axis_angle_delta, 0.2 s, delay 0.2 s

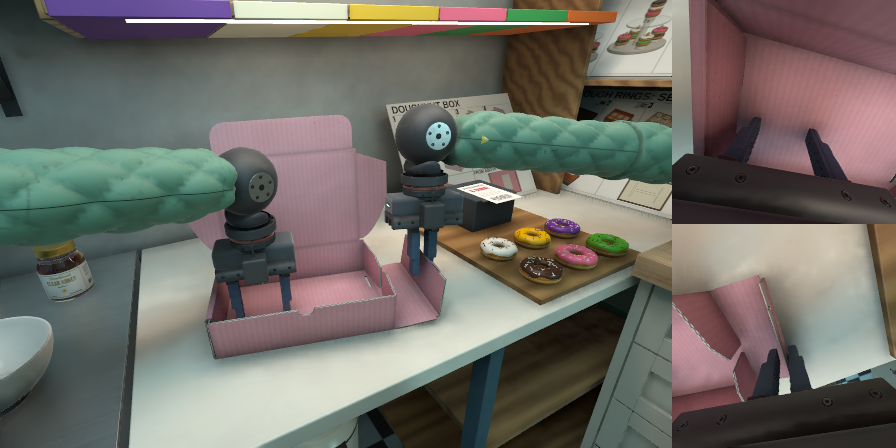R 603 -203 52, -11 8 -99, -39 -92 -3, 13. L 692 40 15, 0 0 -100, -35 -94 0, 59. Base. Camera 246 169 354, 78 -47 -40, -53 -85 -4

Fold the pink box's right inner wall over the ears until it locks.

right position: 0.2 0.1 -0.5; rotation: -0.50 -0.85 0.18 6.3; gripper: 0.0
left position: 0.0 0.0 -1.3; rotation: -0.40 0.90 -0.17 0.1
base: 0.0 0.0 0.0
